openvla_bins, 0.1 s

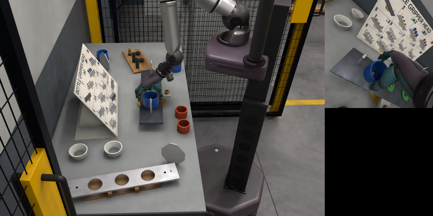R -59 -47 1522, 0 77 63, -100 4 -5, 88, tips 15 -5 124, 24 98 125, 6 98 125, -10 40 66, -21 39 59. Base. Camera 1033, 0 -77 -63

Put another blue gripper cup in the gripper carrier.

128 126 127 128 128 128 235 128 128 128 128 128 128 128 128 128 128 128 128 128 128 128 128 128 128
